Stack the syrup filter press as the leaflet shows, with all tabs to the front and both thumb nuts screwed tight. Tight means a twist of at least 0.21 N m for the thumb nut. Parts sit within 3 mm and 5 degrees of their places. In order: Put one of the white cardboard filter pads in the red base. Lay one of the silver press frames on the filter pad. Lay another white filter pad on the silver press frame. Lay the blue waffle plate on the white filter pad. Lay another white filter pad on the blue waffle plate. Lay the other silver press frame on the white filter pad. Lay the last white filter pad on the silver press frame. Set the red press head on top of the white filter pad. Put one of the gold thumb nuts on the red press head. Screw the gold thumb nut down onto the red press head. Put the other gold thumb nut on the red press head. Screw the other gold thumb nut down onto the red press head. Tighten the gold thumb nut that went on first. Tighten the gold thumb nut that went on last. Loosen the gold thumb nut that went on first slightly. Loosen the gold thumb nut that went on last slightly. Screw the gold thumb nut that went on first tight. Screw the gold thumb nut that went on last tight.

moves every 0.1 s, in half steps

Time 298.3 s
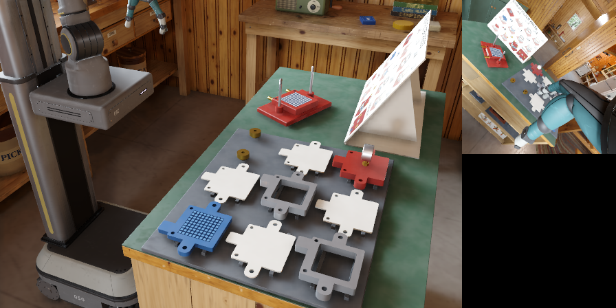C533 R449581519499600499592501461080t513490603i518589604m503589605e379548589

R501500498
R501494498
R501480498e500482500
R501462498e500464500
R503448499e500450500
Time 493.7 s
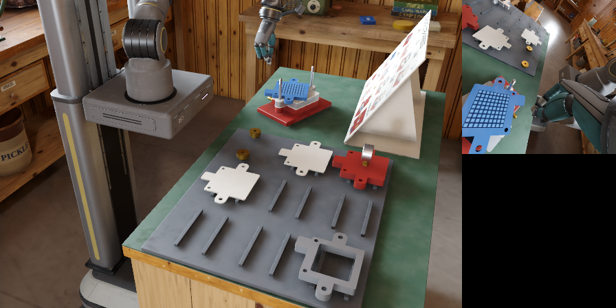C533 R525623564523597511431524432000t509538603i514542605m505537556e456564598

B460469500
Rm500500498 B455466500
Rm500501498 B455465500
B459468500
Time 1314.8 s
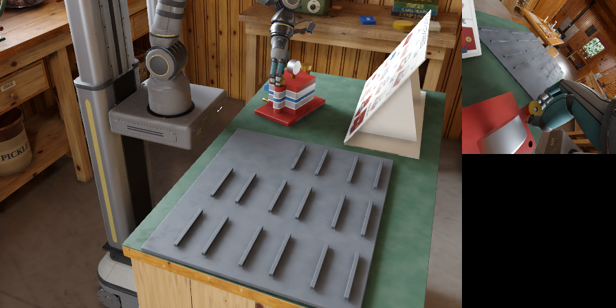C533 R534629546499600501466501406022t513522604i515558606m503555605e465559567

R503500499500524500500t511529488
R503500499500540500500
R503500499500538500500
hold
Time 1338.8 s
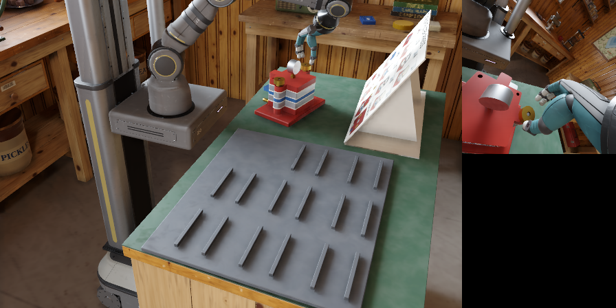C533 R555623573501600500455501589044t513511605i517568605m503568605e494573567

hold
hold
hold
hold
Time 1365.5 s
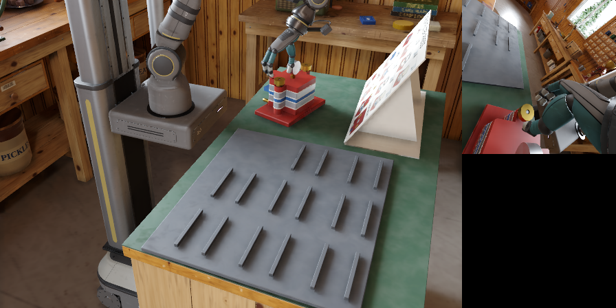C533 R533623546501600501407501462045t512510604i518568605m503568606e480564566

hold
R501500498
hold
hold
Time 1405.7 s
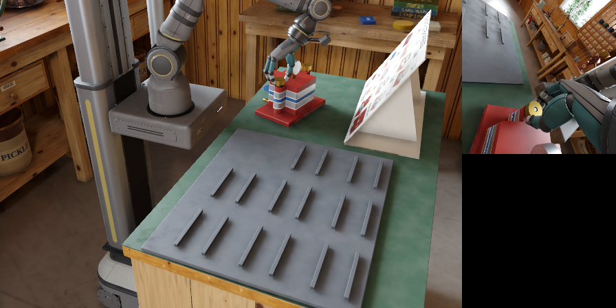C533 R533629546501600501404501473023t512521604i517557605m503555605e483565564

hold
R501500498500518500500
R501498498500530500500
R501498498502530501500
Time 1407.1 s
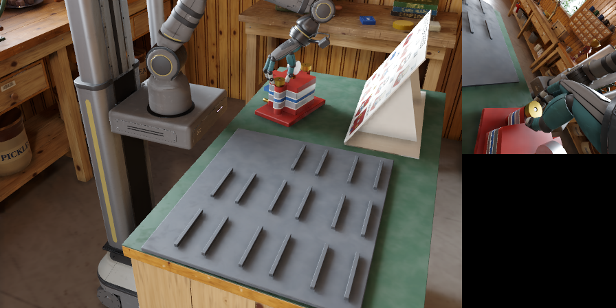C533 R534629546500600501401501488029t512518604i518561606m503559606e484566563

Rt501491499i500509499m500510499
Rt501493500i500507500
Rm500505500
Rt500499501
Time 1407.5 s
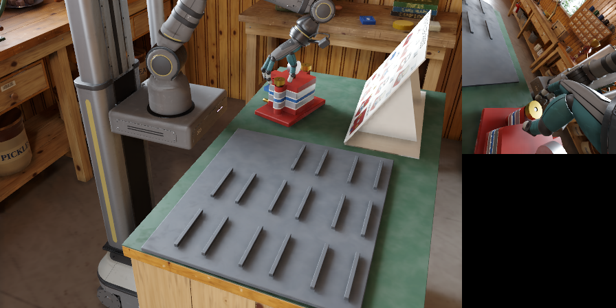C533 R534629546500600502401501488045t513510604i518568606m503567605e484566563

hold
hold
hold
hold
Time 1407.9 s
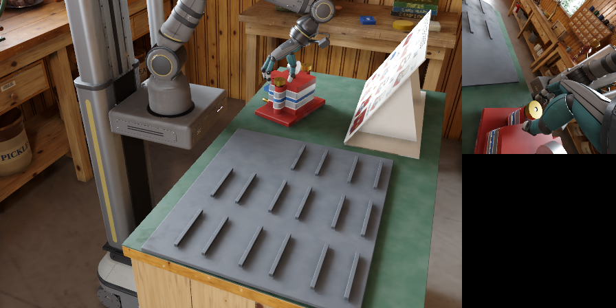C533 R534629546500600502401501488044t513511605i518568606m503568605e484566563

hold
hold
hold
Rt500506500i500495500m500495500
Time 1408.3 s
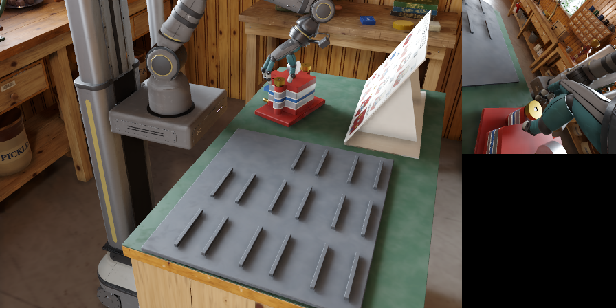C533 R534629546500600502401501488044t513511605i518568606m503567605e484566563

Rt500512500i500489500m500489500
Rt500512500i500488500m500488500
Ri500491500
Rt501506498i500495498m500499499
Rt501515495i499490496m500498498
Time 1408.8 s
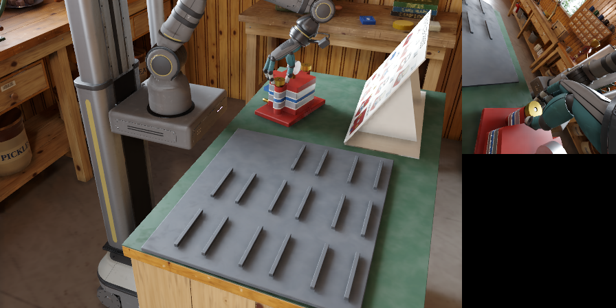C533 R533629546500600501401501488026t513519605i518559606m503557606e484566563

Rt502523492i499485495m501495497
hold
R498498499500488500500t502523492i499484495m500493498
R498498499500466500500i499483495m500493498
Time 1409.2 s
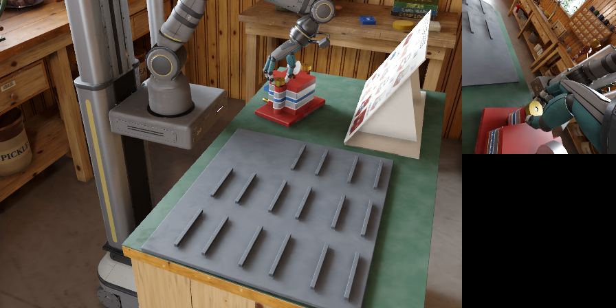C533 R534629546500600501401501487024t513522604i518558605m504558604e484566563

R498498499500456500500
Rt501525491i499482495m501493498
Rt499525491i499482494
R499500497500496500500t497525491
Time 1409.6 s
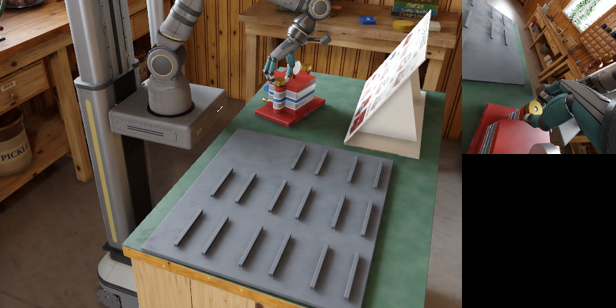C533 R534629546500600501405501468023t516521604i517558605m503556604e482565564

hold
hold
hold
hold
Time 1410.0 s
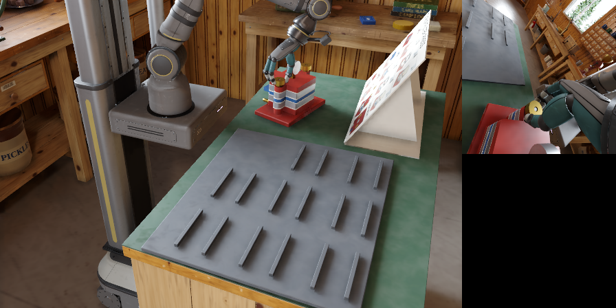C533 R534629546500600501405501468023t516521604i517558605m503556604e482565564

R499500497500494500500t496525491
R501500498500476500500
R501500498500458500500
R501498498500460500500
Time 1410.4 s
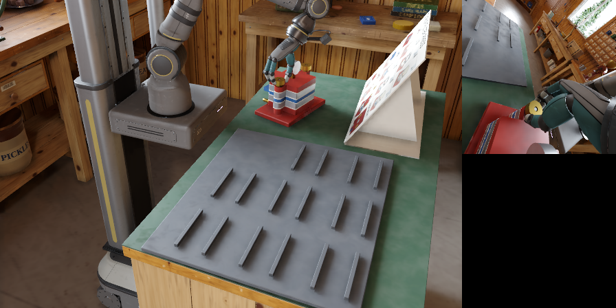C533 R534629546500600502409501458023t515521604i517558605m503556604e481564565

hold
hold
Rt497524491
hold
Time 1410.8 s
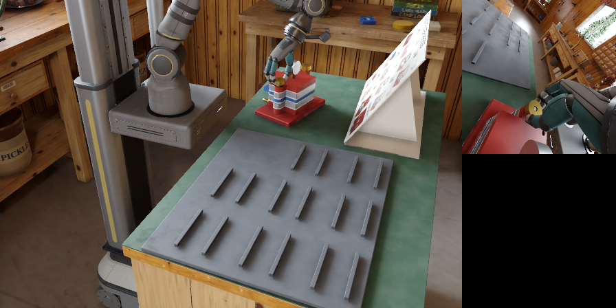C533 R534629546500600502414500449022t514522604i517558605m503555604e479563565

R502500496501494498500
R502500496501476498500
R500498496500456500500
R502498496500460500500
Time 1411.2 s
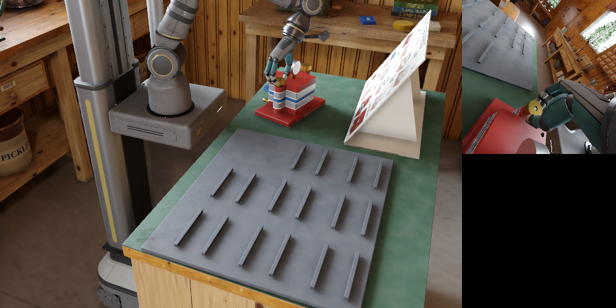C533 R534629546500600502420501440022t514522604i516558605m503555604e477562566

Rt496524491m500496498
hold
hold
hold
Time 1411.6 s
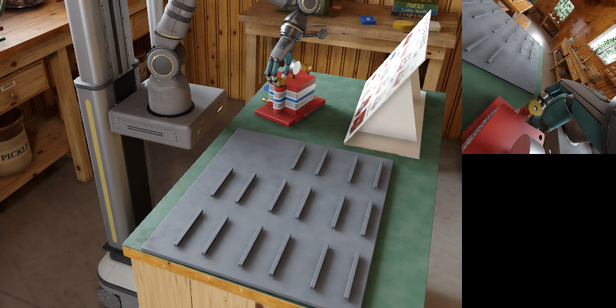C533 R534629546499600502426501432022t513522604i516558605m503555604e476562566

hold
hold
R502498496500476500500
R502498496500456500500
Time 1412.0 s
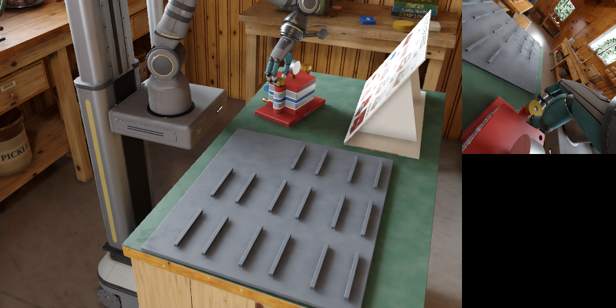C533 R534629546499600502428501431022t512522604i516558605m503555604e475562566

R502500496501438498500
R502500496501434498500
R503498497501434498500
R503498499500434500500
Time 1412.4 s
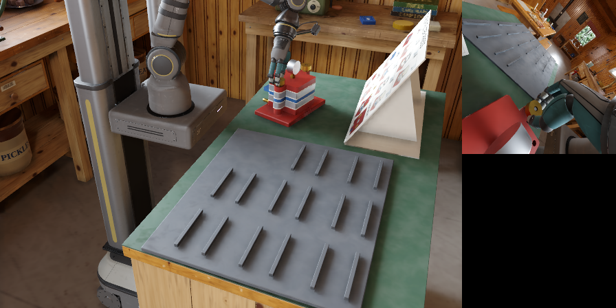C533 R534629546499600502453501412022t511522604i516558605m503555604e468559568

R503498499500434500500
R503496499500434500500
R503496499500434500500
R501498498500434500500
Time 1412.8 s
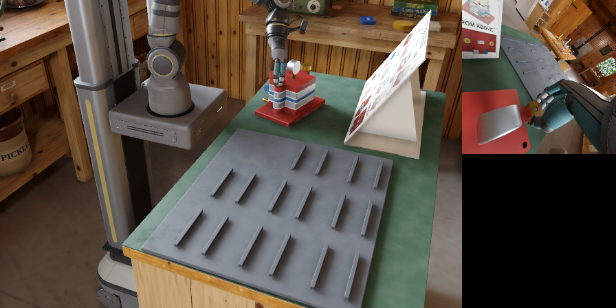C533 R534629546498600501495501400022t508523604i517558605m503556604e458558569

R501498498501436498500
R501498498501440498500t503522492m501494498
R501498498500458500500
R501498498500476500500t504520494i500484495m501495499
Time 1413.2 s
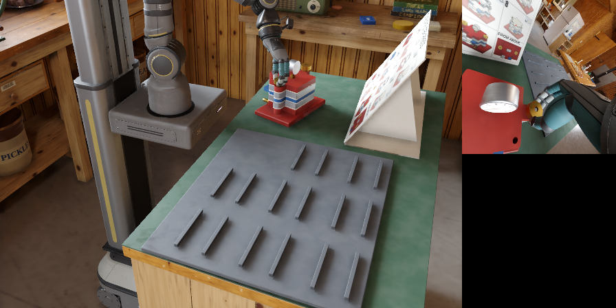C533 R534629546499600500529501404022t508523603i517558605m503557604e449557570

Rt503515496i501487497m500496500
Rt504518495i500485496m500495499
Rt504521493i500484495
R502498501500498500500t505524491i499483494m500494497
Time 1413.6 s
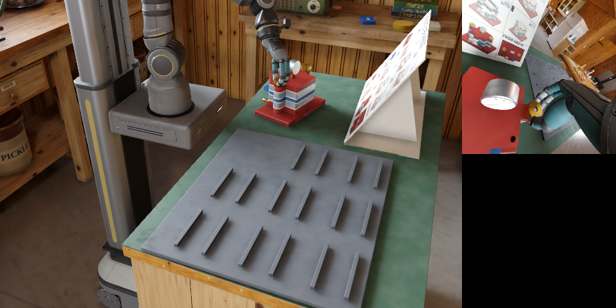C533 R534629546499600500533501406022t508522604i519557605m503556605e448557570

R502498501500480500500
R502498501502458501500t506526491i498481494m501492498
R502498501502442501500
R502498501500436500500
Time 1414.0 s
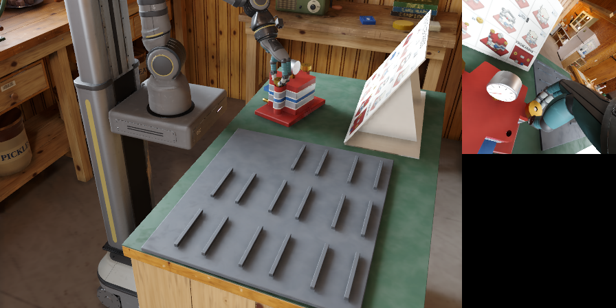C533 R534629546498600500554501416021t510523604i518558605m503556605e443558570

R502498501500436500500
R502500501500436500500
R502500501502436501500t506526490i499479493m500492497
R502500501502436501500
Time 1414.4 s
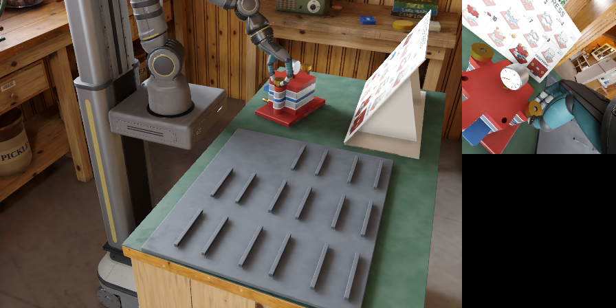C533 R534629546498600499579501438021t510523604i518558606m503556605e437559568

R502500501502434501500
R501500503501434498500
R501500503500434500500e483512440
R501500503500440500500
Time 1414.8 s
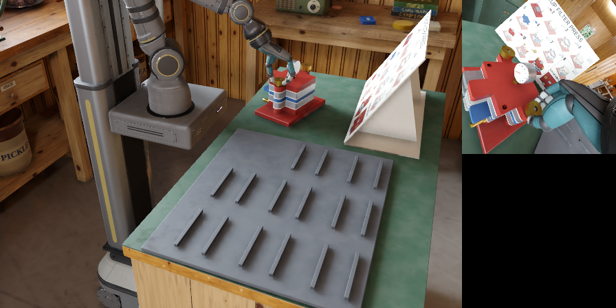C533 R534629546499600498597500477021t511522604i517558606m503555605e433561561

R501500503502456501500
hold
hold
hold
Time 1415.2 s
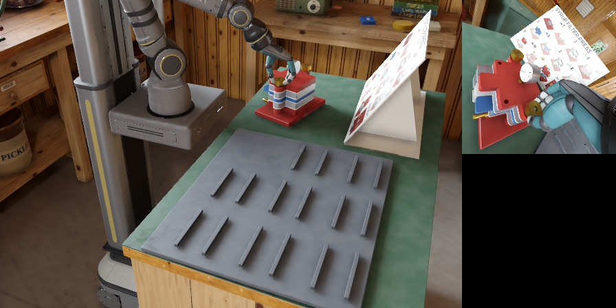C533 R534629546500600499600500491022t511522604i517558606m502555605e432562555

hold
Rt504520493i500484495m500495498
Rt501507499i500494499m500498500
Rt500499500i500501500m500501500
Rt500499500
Rt500499500i500502500m500502500
Rt501498500i500502500m500502500
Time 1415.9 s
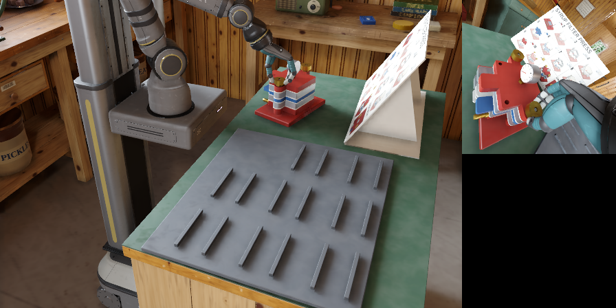C533 R534629547500600499600500491026t510520604i517560606m502558605e432562555

Rt501494500i500505500m500506500
Rt502489500i500509500m501511500
Rt501492500i500506500
Rm501506500
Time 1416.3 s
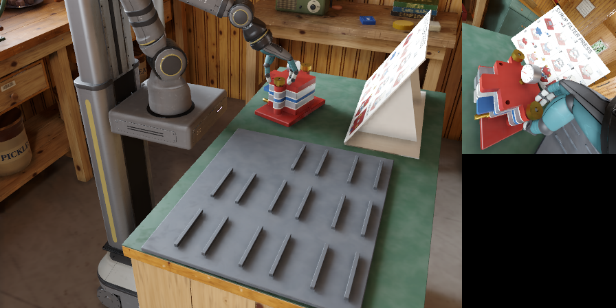C533 R534629547499600499600501491044t512511605i517568606m503568605e432562555

Rt501499500m500501500
hold
Rm500499500
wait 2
R500492500500496500500
R500484500500490500500
R500470500500480500500
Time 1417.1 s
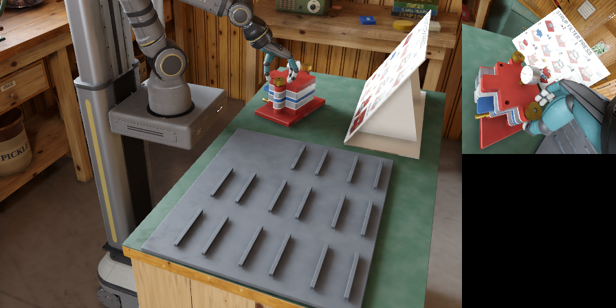C533 R534628547499600499600501493044t513511605i517568606m503568605e432562554

R501460498500472500500
R501452498500464500500
R503446497500458500500
R504446500500456500500
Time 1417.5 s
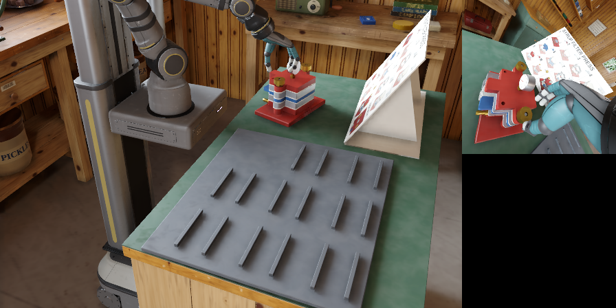C533 R534619547500600498599500516044t513511605i517568606m503567605e430564548

R506448501500454500500
R508458506499454502500
R513468510501454503500
R518482519499454502500
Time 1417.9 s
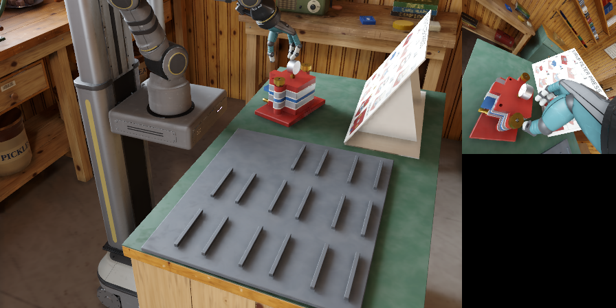C533 R535612548500600498592501539044t513511605i517568606m503567605e434566541

R524492524500454500500e547506464
R528496530500454500500
R533498534502454501500
R536500538500454500500
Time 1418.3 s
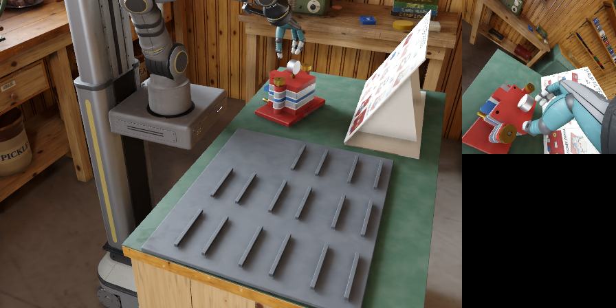C533 R539611553500600498578501563044t513511605i517568606m503567605e443567536

R536502542500452500500
R535500544501452498500
R537500545501454498500
R536498542501454498500
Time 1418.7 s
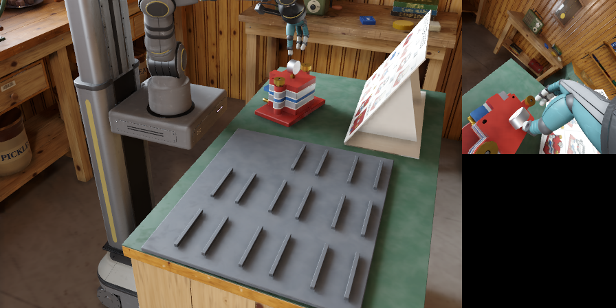C533 R546611561500600498554501584044t513511605i517568606m503567605e455568532

R536498542500454500500
R532500540500454500500
R531502538500454500500
R527502534500454500500
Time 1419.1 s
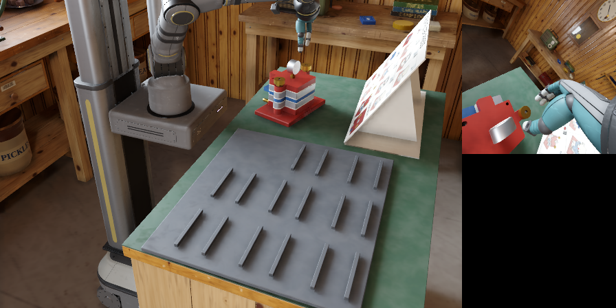C533 R551611568501600499529501596044t513511605i517568606m503567605e469572530

R523500528500454500500
R519502521500454500500
R515508515500454500500
R509516508500454500500
